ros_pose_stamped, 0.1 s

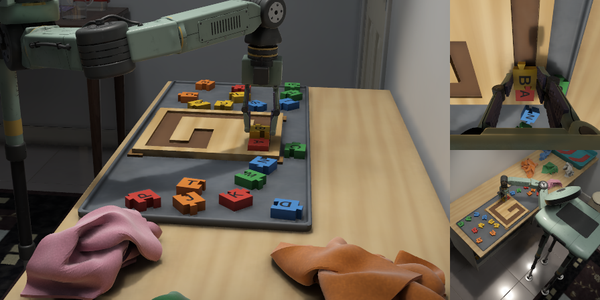R 741 -21 59, 0 0 -100, 100 1 0, 42. Base. Camera 826 -1457 517, -11 93 -34, 99 12 1
pose: {position: {x: 0.7411, y: -0.0211, z: 0.0594}, orientation: {x: 0.704, y: 0.710, z: -0.001, w: 0.001}}
gripper: {position: 0.0423}
base: {forward: 0.0000, left: 0.0000, turn_left: 0.000}

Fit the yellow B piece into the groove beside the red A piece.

pose: {position: {x: 0.7411, y: -0.0211, z: 0.0549}, orientation: {x: 0.705, y: 0.710, z: -0.001, w: 0.001}}
gripper: {position: 0.0334}
base: {forward: -0.0001, left: 0.0000, turn_left: 0.000}
